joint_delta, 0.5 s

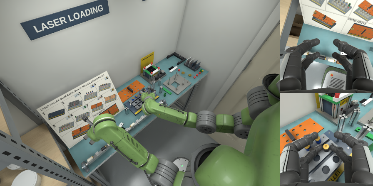R joints -32 -6 61 40 95 91 -40, 634 -97 43, 68 -55 -50, -64 -77 -2, 35, tips 19 -25 146, 18 25 147, -18 15 148, -18 -17 148. L joints 21 -25 89 66 139 125 -137, 532 359 166, 48 14 -87, 28 -96 1, 30, tips 18 23 147, 18 -23 147, -18 -23 147, -18 23 147. Torso joints 686. Base. Camera 151 381 874, 48 -40 -78, -64 -77 0

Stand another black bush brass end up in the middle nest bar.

R480545557464503644400496t500502500i500498500m500509499r500493499 L500500500500500500500501t500501500i500500500m500500500r500500500 B500500500
